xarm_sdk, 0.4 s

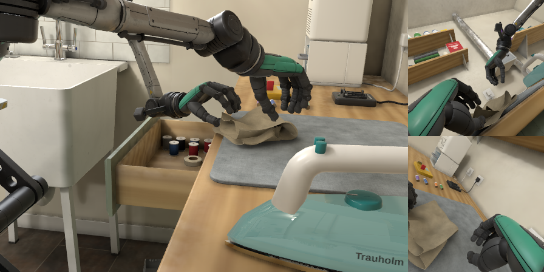R 634 100 268, 26 27 -93, 65 66 38, 18, tips 15 30 124, 21 63 125, 4 63 125, -13 64 121, -28 66 109. L 523 245 209, 80 -48 -37, -31 20 -93, 22, tips 15 -28 125, 21 -65 126, 4 -65 125, -13 -65 122, -28 -67 110. Camera 607 -720 471, -13 94 -31, 99 15 3
right.set_servo_cartesian([633.6, 100.2, 268.0, 158.0, 0.1, 135.5])
right.set_gripper_position(161)
right.move_thumb(14.8, 29.9, 124.5)
right.move_index(21.0, 63.2, 125.1)
right.move_middle(4.0, 62.9, 125.3)
right.move_ring(-12.5, 63.8, 121.5)
right.move_little(-27.8, 65.6, 109.5)
left.set_servo_cartesian([522.8, 245.3, 208.7, -111.8, 0.8, -121.2])
left.set_gripper_position(193)
left.move_thumb(15.0, -28.2, 125.0)
left.move_index(20.9, -64.9, 125.6)
left.move_middle(4.1, -65.0, 125.1)
left.move_ring(-12.5, -65.1, 121.8)
left.move_little(-28.0, -67.4, 109.7)

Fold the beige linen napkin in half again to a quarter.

right.set_servo_cartesian([633.6, 100.8, 267.4, 158.2, -0.1, 135.5])
right.set_gripper_position(163)
right.move_thumb(15.0, 30.1, 124.4)
right.move_index(21.0, 63.2, 124.7)
right.move_middle(4.0, 62.9, 125.2)
right.move_little(-27.8, 65.5, 109.4)
left.set_servo_cartesian([522.4, 245.9, 205.8, -112.0, 0.7, -121.2])
left.set_gripper_position(224)
left.move_thumb(15.1, -25.7, 125.0)
left.move_index(20.9, -62.0, 125.6)
left.move_middle(4.1, -62.6, 125.1)
left.move_ring(-12.5, -62.2, 121.8)
left.move_little(-28.0, -64.4, 109.7)
